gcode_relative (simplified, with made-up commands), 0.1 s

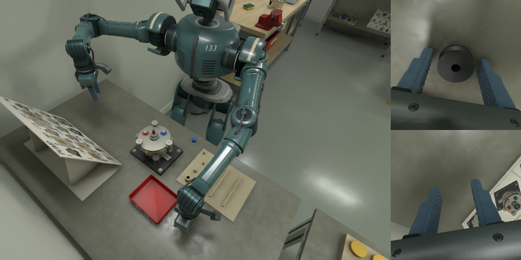R 395 -340 171, 1 0 -100, 83 56 1, 38. L 640 235 13, -1 -1 -100, 100 -4 -1, 56. Base. Camera 834 307 777, -59 -23 -77, -43 90 6

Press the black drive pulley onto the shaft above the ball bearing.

T2 G91 G1 X0.2 Y0.3 Z-0.3 A0.0 B0.0 C0.0 S16.4
